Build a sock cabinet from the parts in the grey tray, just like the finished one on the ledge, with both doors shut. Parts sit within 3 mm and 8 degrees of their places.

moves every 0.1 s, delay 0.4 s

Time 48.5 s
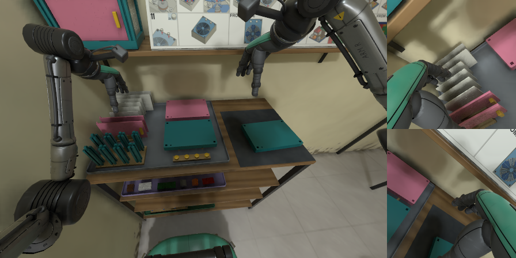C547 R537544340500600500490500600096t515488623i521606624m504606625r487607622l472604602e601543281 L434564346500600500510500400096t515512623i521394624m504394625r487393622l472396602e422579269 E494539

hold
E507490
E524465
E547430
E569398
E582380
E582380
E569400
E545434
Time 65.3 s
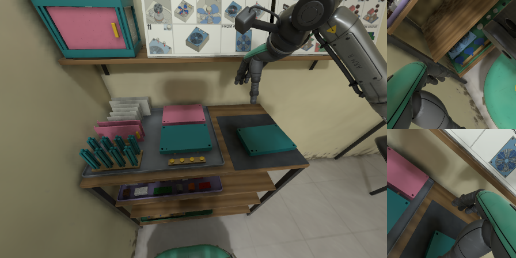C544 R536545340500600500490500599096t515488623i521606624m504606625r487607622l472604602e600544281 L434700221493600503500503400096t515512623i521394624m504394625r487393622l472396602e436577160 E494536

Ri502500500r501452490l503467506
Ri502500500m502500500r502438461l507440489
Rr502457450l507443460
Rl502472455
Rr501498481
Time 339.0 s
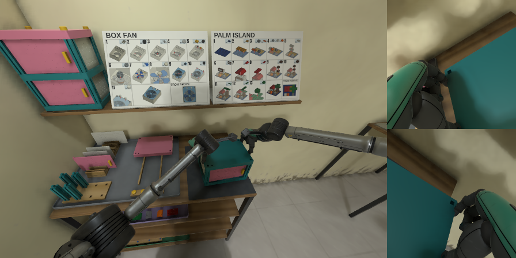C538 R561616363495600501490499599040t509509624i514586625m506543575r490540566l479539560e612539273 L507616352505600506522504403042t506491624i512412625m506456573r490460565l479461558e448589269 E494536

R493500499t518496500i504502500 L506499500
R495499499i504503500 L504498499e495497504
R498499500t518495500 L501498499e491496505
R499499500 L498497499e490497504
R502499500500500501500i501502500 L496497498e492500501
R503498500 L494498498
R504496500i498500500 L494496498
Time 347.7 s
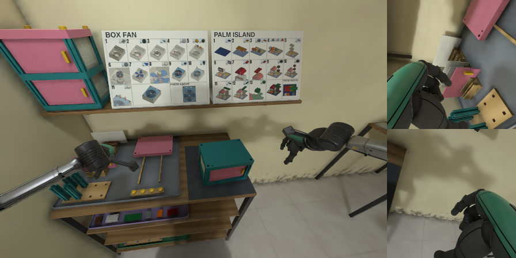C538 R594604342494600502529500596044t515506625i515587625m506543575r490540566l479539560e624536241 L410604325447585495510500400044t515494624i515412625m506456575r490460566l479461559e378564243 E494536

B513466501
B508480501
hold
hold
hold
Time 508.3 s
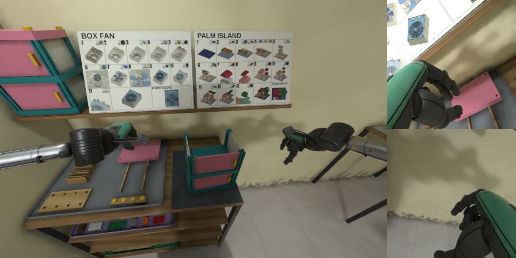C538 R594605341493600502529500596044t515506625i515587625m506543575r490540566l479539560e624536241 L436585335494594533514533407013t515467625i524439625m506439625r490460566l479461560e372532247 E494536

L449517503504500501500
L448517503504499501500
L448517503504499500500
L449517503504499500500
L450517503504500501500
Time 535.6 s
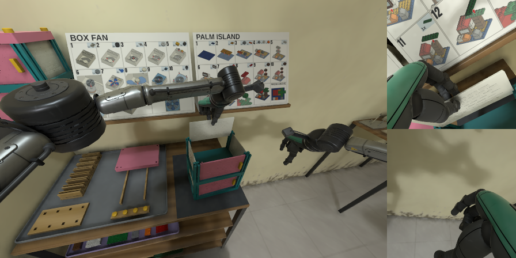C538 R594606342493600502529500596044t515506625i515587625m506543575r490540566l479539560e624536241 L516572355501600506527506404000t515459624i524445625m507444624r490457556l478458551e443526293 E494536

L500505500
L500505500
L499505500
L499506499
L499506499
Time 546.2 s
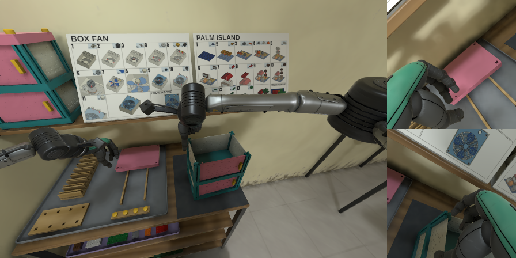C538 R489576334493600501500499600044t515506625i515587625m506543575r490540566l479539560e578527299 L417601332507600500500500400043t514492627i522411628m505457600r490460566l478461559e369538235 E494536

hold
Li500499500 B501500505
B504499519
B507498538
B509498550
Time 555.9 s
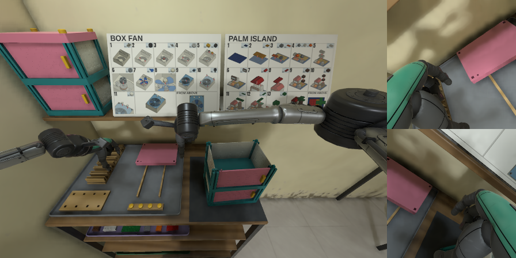C538 R484596339494600500500500600044t515506625i515587625m506543575r490540566l479539560e573534302 L412610340507600500500500400047t516495625i515408626m506456574r490460566l478461559e371541241 E494536

R494535523 L502522523t500498500i500501500
R496532527 L502522524t500502500
R497530529 L502521524
R497528530 L502521523i500501500
R497527530 L501519522e517508522
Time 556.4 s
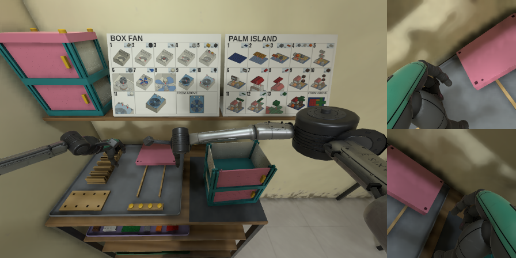C538 R480614346493600500500500600044t515506625i515587625m506543575r490540566l479539560e565544303 L412620351507600500500500400043t515492625i515412626m506456574r490460566l479461560e376546253 E494536

R498526529 L502517522e518507522
R498521527 L502513522
R499517525 L502512521
R498511524 L501508521
R498508523 L501507520
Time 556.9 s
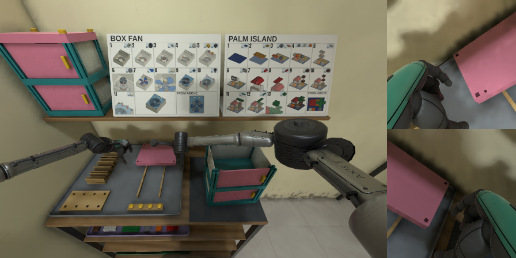C538 R478630361493600499500501600044t515506625i515587625m506543575r490540566l479539560e555552303 L413631363507600500500500400044t515494625i515413626m506456574r490460566l479461560e385551264 E494536

R498506521 L501505518
R499505518 L501505515
R499503513 L501503510500500501500
R499501508 L501502506
L500500503
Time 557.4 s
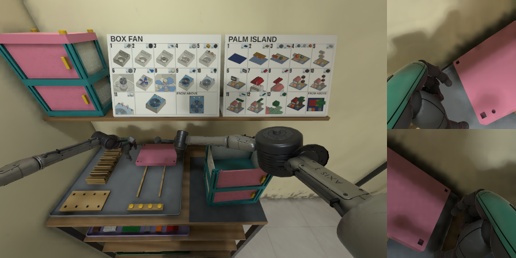C538 R477637374493600499500501600044t515506625i515587625m506543575r490540566l479539560e545556301 L414636375507600500500500400044t515494625i515413626m506456574r490460566l479461560e394556273 E494536

R500500501 L500500501
hold
hold
hold
R500501501 L501501501
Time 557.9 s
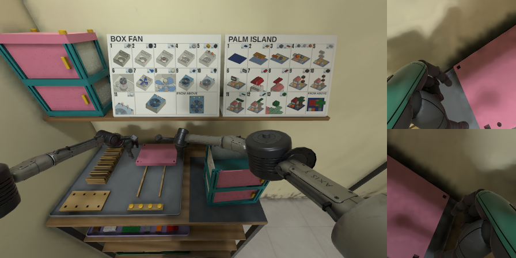C538 R477637377493600500500500600044t515506625i515587625m506543575r490540566l479539560e541558301 L414637377507600500500500400044t515494625i515413626m506456574r490460566l479461560e398557276 E494536

R499503503 L501503503
R499504504 L502504504
R499503504 L501504504
R499503503 L502503503
R499503503 L502503503
R499503504 L501503503
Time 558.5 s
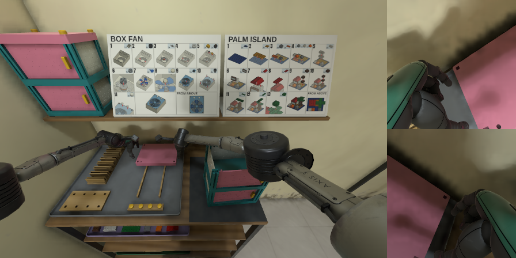C538 R477639379493600500500500600044t515506625i515587625m506543575r490540566l479539560e539558300 L415639378507600500500500400044t515494625i515413626m506456574r490460566l479461560e400558276 E494536

R499503504 L501504503
R499504502 L501504502
R499505501 L501505501
R499505500e497507497 L501505500
R500505500e499508497 L500505500
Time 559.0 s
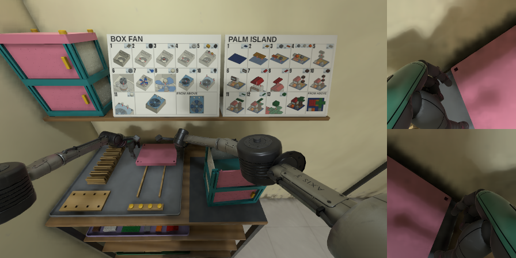C538 R476640380493600500500500600044t515506625i515587625m506543575r490540566l479539560e535560299 L415640380507600500500500400044t515494625i515413626m506456574r490460566l479461560e403560278 E494536

R501505500 L500505500
R500505500 L500504500
R500505500 L500505499
R500505499 L500505499
hold
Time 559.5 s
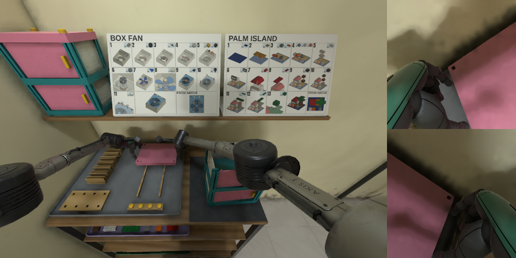C538 R476643380493600500500500600044t515506625i515587625m506543575r490540566l479539560e533562297 L416642380507600500500500400044t515494625i515413626m506456574r490460566l479461560e405561279 E494536

hold
R500500500
hold
hold
hold
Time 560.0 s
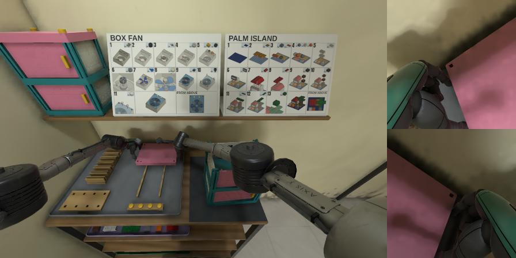C538 R476644380493600500500500600044t515506625i515587625m506543575r490540566l479539560e532563296 L416644380507600500500500400044t515494625i515413626m506456574r490460566l479461560e406562279 E494536

R497499500 L503500500
R495499500 L506500500
R492500499 L508499500
R492500499 L508499500
R491500499 L509500500t502496500i501505500m500500499r500500499l500500499
R491499499 L510500501t503491500i502509500m500500497r500500497l500500497
R491499498t505500500i502501501 L510499501t504489500i503511500l501500497
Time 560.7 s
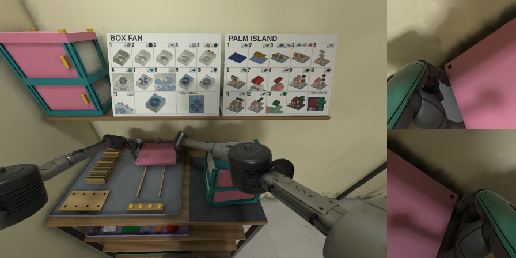C538 R475644381493600500500500600044t514506625i515587625m506543575r490540566l479539560e528563295 L417644380506600500500500400044t514494625i515413626m506456574r490460566l479461560e406562279 E494536

R490500498i503501501 L511499501t504491500i503508500m500500497r500500497
Lt504497500i503504500m500500497r500500497l501499497
R489499496500500501500t508501500 L512500500501500499500t504500500i503502500m500500497r500500497
R489499496500501501500t507506501i503496500m500500499r500500499l500500499 L512500501500499499500t504502500i503501500m500500497l500499498
R489499496500502501500t507510501i503491500m500500497r500500497l500500497 L512500501t505503501i503500501r500499499
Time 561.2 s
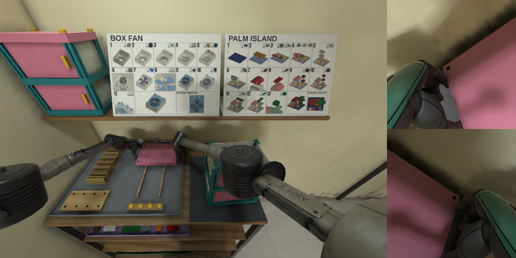C538 R474645381494600500501500600044t509506624i512587625m506543575r490540566l479539560e523563293 L418644380506600500502500400036t511488624i513417625m506456571r490460563l479461557e406562279 E494536

Rt507511501i503490500 L512500501500500498500m500500501r500499500l499500501
R490499495500501501500t508508501i503493500m500500497r500500497l500500497 L513500501501500499500t506504501i503500501r500499501l500500502
Rt509504501i503496501m500500497r500500497l500500497 Lt506504500i503499500m500500503r500500502
Rt509502501i503497501m500500497 L513499501500501499500r500500502l500501502
Rt510501501i503498501m500500497r500501498l500501499 Lm500500502r500501502
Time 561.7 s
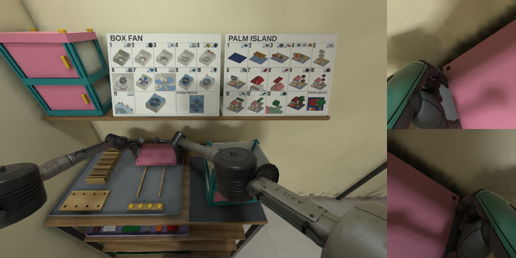C538 R473645381494600501505500600041t506508624i512585625m506544572r490541564l479539558e520563291 L418644380506600500505500400037t509488624i512415625m506456568r490459560l479460554e406562279 E494536

Rt510500501i503498500m500500499 L512499501
Rm500500501r500500501l500500501 Lm500500501l500500501
Rt510499501i503499500m500500502l500500502 Lm500500501r500500501
Rm500500503r500499502
Rl500500502
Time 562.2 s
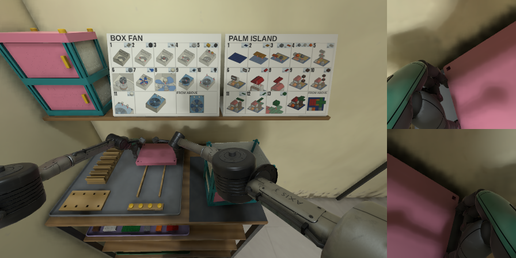C538 R473645381494600501506500600041t505509624i512586625m506544569r491541561l479540555e520563291 L418644380506600500506500400037t508488624i512415625m506456572r490460563l478461558e406561279 E494536

R489498495m500500502r500500502 L513499500t507505501m500500501
R489497495 L513497500
R489496495i503499501 L513496499
Rm500500501
Rt510499501l500500501
hold
Rt510500501i503498500
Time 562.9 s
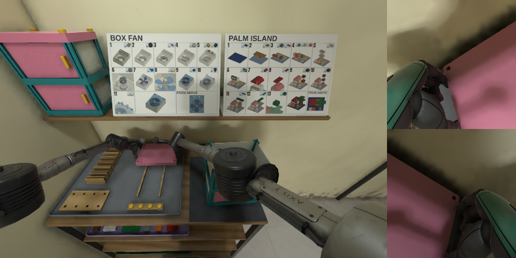C538 R474645381494600501506500600041t505509624i512587625m506543572r491541564l479540558e522563292 L419644379506600500507500400038t508488624i512415625m506456573r490460564l478461558e405561278 E494536

Rt510501501i503497500m500500499l500500499
R490495493m500500498r500500499 L514497498
R491494491t510500501i503498501 L515495496
R492492489i503499501 L516493494
R491492487 L515493492
R491490486t510499501i503499500m500500501 L515492491
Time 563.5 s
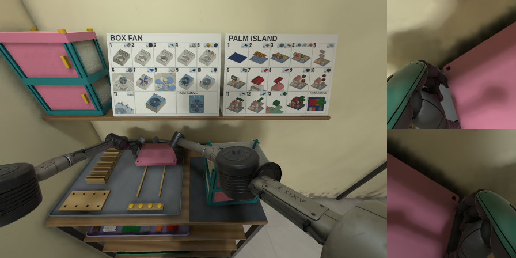C538 R474644380494600501506500600041t505509624i512586625m506544571r491541564l479540558e524563293 L419643378506600500507500400038t508488624i512415625m506456573r490460564l478461558e404561278 E494536

R491490485t510502501i503497500 L515492490
R491490485t510503501i503495500m500500499r499500499l500500499 L515491489
R490490486t510502501i503497501m500500498 L514491489
R490490487t510500501l500500499 L514491491
R490491488i503498500 L514493493
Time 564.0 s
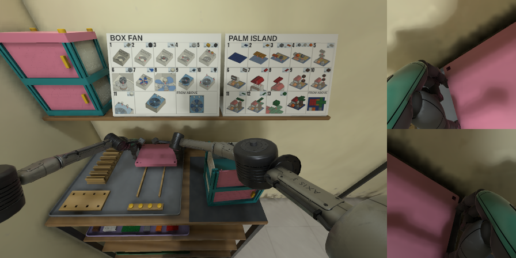C538 R475641376494600501506499600041t505509624i512587625m506543572r491541563l479540557e536561298 L420641375506600500507500400038t507489624i512415625m506456573r490460564l478461558e398558275 E494536

R490493491t510499501i503498500m500500501 L513494495
R489495493r500500501l500500501 L513496497
Ri503499501
Rm500500501
L513498500
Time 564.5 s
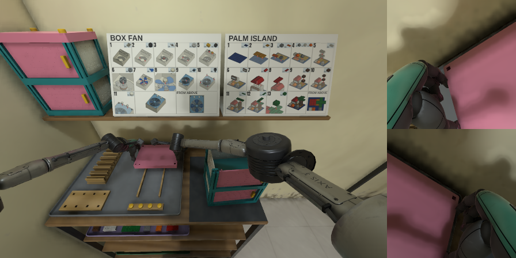C538 R475638371494600501506499600041t505509623i512587625m506543570r490540562l478540556e542559300 L420638370506600500507500400038t507489624i512415625m506456573r490460564l478461558e393556272 E494536

Ri503499500m500500501r500500501l501500501
R489496496t510500501i503498500
R490496495 L513497499
R490495494r500500499l500500499 L512496498
R489493492t510499501 L512495495
R489491490i503499501 L512494493
R490490487r500500501 L513492490
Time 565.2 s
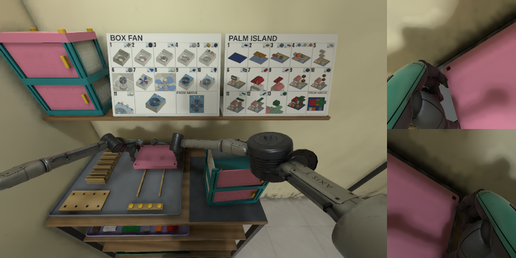C538 R475638371494600501506500600041t505509623i512587625m506543572r490540564l479540558e543559300 L420638369506600500507500400038t507489624i512415625m506456573r490460564l478461558e393556271 E494536

R491489484l500500501 L513491488
R491488483i503499500 L513490487
R490487483t510500501i503497500 L512489486
R490486484t510501501m500500499r500500499l500500499 L512488487
R490486484t510500501 L512488487
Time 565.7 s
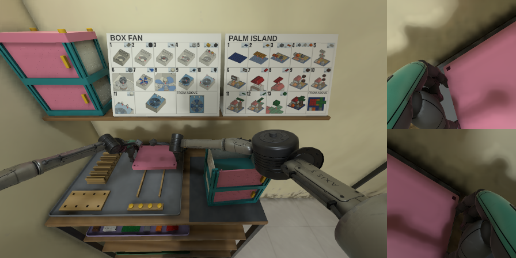C538 R475635367494600501506499600041t505509623i512587625m506543572r490540564l479540557e547557301 L421635365506600500507500400038t507489624i512415625m506456573r490460564l478461558e389555268 E494536

R491486485i503498501 L513488488
R491486485t510499501 L513487488
R491485485i503499500 L513486488
R491485485i503499500m500500501l501500501 L512486488
R491485485r500500501 L512486488
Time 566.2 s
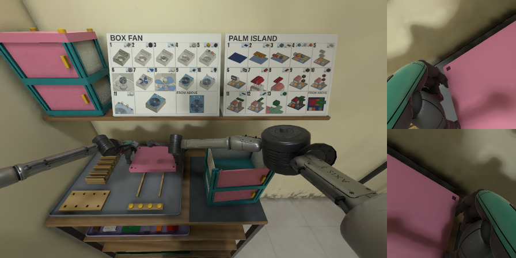C538 R476630360494600501506499600041t505509623i512587625m506543571r490540563l478540557e552554302 L421630359506600500507500400038t507489624i512415625m506456573r490460564l478461558e384552262 E494536

R492485485 L512486488
R492485485500498501500m500500501 L512486488
R492485486t510498501 L512486488500501499500
R492485486 L512486487
R492484486 L512486488
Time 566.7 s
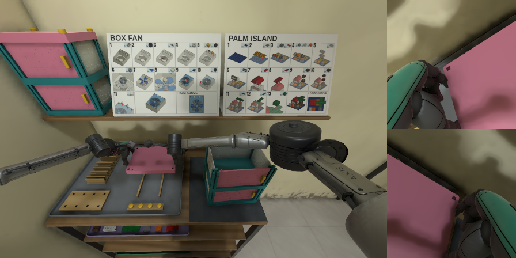C538 R476624353494600501506499600041t505509623i512587625m506543572r490540564l479540558e556551303 L421624352506600500507500400038t507489624i512415625m506456573r490460564l478461558e379550257 E494536

R492484485 L511486488
R492485486500498501500 L511486488
R492486486 L511486487
R493485486 L511486488
R493484486l500500501 L511486488
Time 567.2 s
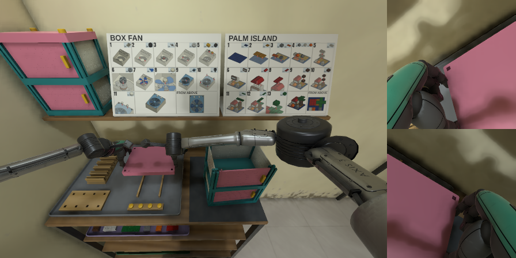C538 R476618348494600501506499600041t505509623i512587625m506543572r490540564l479540558e559548303 L421618347506600500508500400038t507489624i512415625m506456573r490460564l478461558e376547252 E494536

R493484487r500500501 L512486489
R494485488 L512485490
R495484489 L513484491
R496482491 L513484493
R497482493500498501500 L514483494
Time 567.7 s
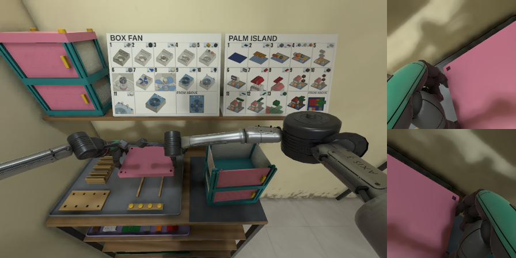C538 R477611342494600501506499600041t505509623i512587625m506543572r490540565l479540559e561545303 L422612340506600500508500400038t507489624i512414625m506456573r490460564l478461558e373545247 E494536

R497482494 L515483495
R497482494 L515483496
R498481495500498501500 L514483496
R498481495 L514482495
R497481495 L514482495500501499500
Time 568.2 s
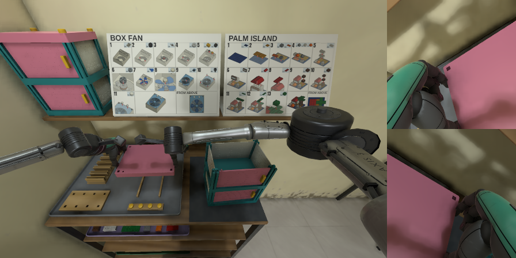C538 R478605339494600501505500600041t505509623i512587625m506543572r490540565l479540559e564542303 L424605338506600500508500400038t507489624i512414625m506456573r490460564l478461558e372543245 E494536

R498482494500498501500 L515482495
R498482494 L515483495
R498482495 L514483495
R498482495 L514483496
R498482495 L514482496
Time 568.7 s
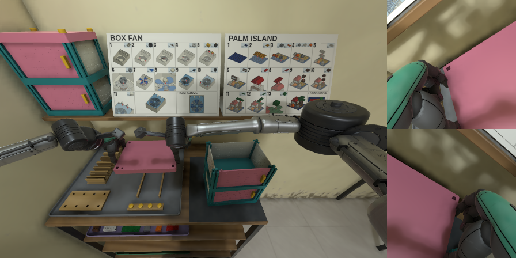C538 R481597338494600501505500600041t505509624i512587625m506543572r490540565l479540559e568538303 L426597336506600500509500400039t507489624i512414625m506456573r490460564l478461558e372541244 E494536

R498482494 L514483495
R498481494500498501500 L513483495
R498482495 L513483495
R498483495 L514483495
R497485495 L513486496500502499500
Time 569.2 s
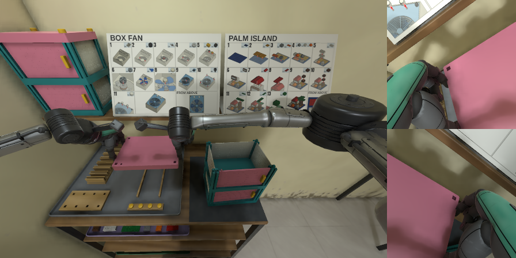C538 R483589336494600501504500600042t505509623i512587625m506543572r490540565l479540559e571535302 L429589334506600500509500400039t507489624i512414625m506456573r490460564l478461558e371539244 E494536

R497487496 L512489497
R496491497 L511492497
R495494497 L510494498
hold
hold
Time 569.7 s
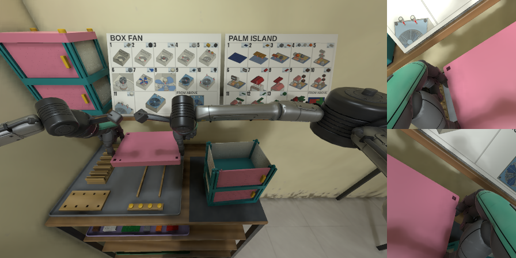C538 R485582335493600501504500600042t505509624i512587625m506543572r490540565l479540559e573532301 L431582332506600500509500400039t507489624i512414625m506456573r490460564l478461558e371538244 E494536

hold
R494497498 L509498499
R496497498 L511498498
R499497498 L514498498
R502497498500498501500 L517499498
R506497498 L520498498
R510497498 L523498497500501499500
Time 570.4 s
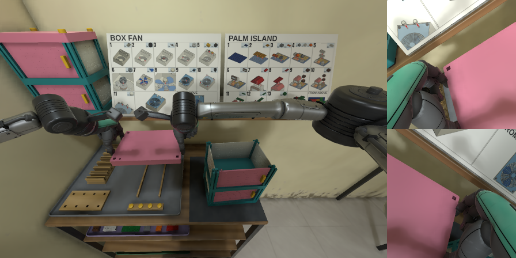C538 R486581334494600500504500600042t505509624i512587625m506543572r490540565l479540559e574531301 L431581332506600500509500400039t507489624i512414625m506456573r490460564l478461558e372537244 E494536

R513497498 L524497497
R515497499500498500500 L524498497
R516497499500498500500 L524498497
R517497499 L523498497
R517497499 L522497497500501500500
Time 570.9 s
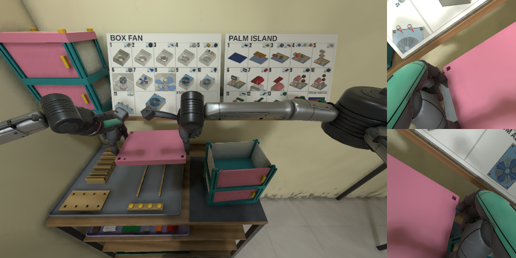C538 R492581334493600500503500600042t505509624i512587625m506543572r490540565l479540559e581531299 L437581331507600500510499401039t507489624i512414625m506456573r490460564l478461558e373538248 E494536

R517497499500499501500 L521497497
R518498499 L521498497
R519498499500499500500 L520499497
R519499499 L520499498
R519499499 L520499498500500499500i501499500
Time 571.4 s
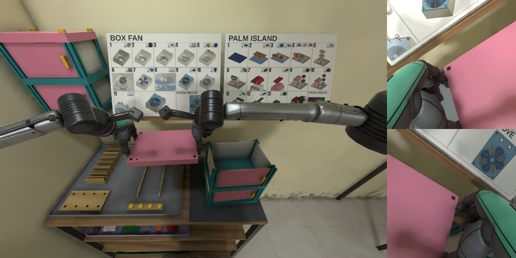C538 R502580334494600500502500600042t507508624i514586625m506543572r490540565l479540559e590531293 L446580330507600500510499400039t509490624i513415625m506456573r490460564l478461558e376539255 E494536

R519499500 L519499498
R519499500 L519499498500500500500
R520499500 L519500499
R520499499t504500500i500501500m500500502r500500501l500499501 L518500499
R520500499500500500500t505499500 L518500499t503501500i500499500m500500501r500500502l500500502
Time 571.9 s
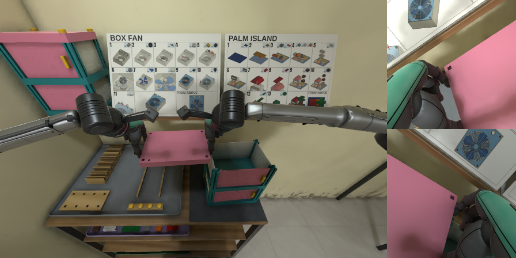C538 R512580334493600500500500600042t509507624i515586625m506543572r490540565l479540559e599532287 L455580329507600500510499400040t512491625i514415625m506456573r490460564l478461558e380540261 E494536

R518500499t505499500 L520499499t503501500
R516500499t505499500i500501500 L522499499t504501499m500500501
R514500500t505499500 L524499499t505501500
R513500500 L524500499
R515500499t507499501 L523500499
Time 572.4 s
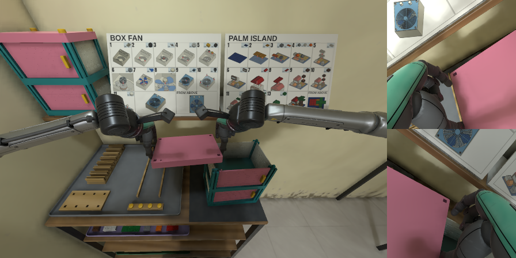C538 R523580334493600500500500600043t513507624i515587625m506543574r490540566l479539560e607532279 L465580329507600500509499400043t512493625i515413625m506456574r490460566l478461559e386541269 E494536

R517500499 L520500499
R518500499t509499501 L519499499t510498500
R519501499t510498500 L518499499
R520501499500500500500t510498500 L518500498t511498500
R520501500t510497500 L518500498t511498501
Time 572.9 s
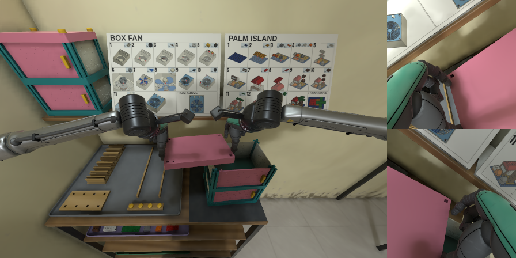C538 R532580334493600500500500600043t510507624i515587625m506543574r490540566l479539560e613533271 L476580328507600500509500400045t509495624i515413625m506456574r490460566l478461560e393542276 E494536

R520501500 L519500499499498500500t512498501i501501501
R520501500 L519501499t512498501
R520501500 L518501499t513498501
R520501499t505496500 L518501499t513498500i499502500
R520501499 L518501499t513498500
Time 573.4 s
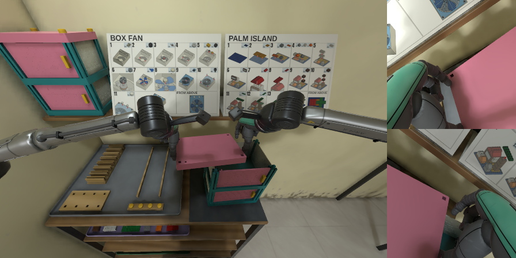C538 R541580334494600500499500600043t516508625i515587625m506543574r490540566l479539560e618533262 L483580328507600501509500400045t511494624i515412625m506456574r490460566l478461560e400542281 E494536

R519501500 L518501499
R520501500t503496499 L518501499
R520501500 L518502499
R520501499500500500500t502496499 L518502499t508497500i498503500
R519501499 L517502499
